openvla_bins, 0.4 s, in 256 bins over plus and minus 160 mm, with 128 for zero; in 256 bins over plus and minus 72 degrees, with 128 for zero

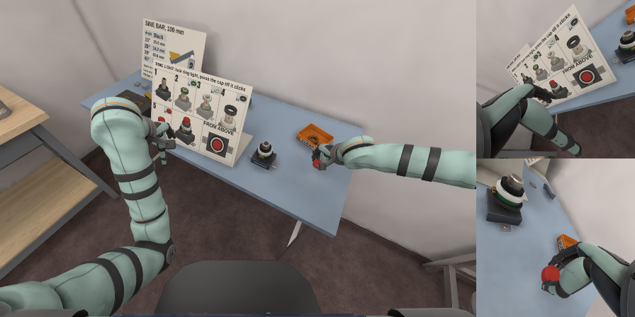R 284 17 668, 0 61 79, -6 -79 61, 26, tips 12 19 104, 21 56 105, 4 59 105. L -194 -28 524, 0 61 79, 0 79 -61, 81, tips 13 10 103, 18 -89 104, 3 -90 105. Base. Head 0 50. Camera 1462, 0 -61 -79

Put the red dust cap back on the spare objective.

99 98 103 128 127 126 35 128 128 128 128 128 128 128 128 128 128 128 128 128 128 128 255 128 128 128 128 128 128 128 128 128 128 128 128 128 128
